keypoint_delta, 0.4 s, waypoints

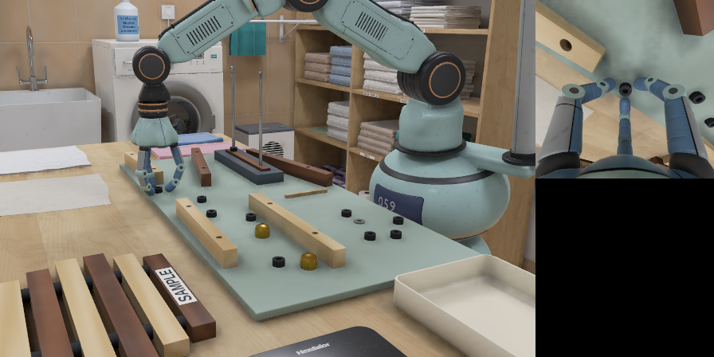R -232 334 1095, 0 100 0, 60 0 -80, 31, tips 0 -23 146, 21 12 146, -20 12 146. Base. Camera 363, 0 28 96, 100 -1 0

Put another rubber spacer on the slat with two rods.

R500502500507500491493500509t500507500i494497500m505497500
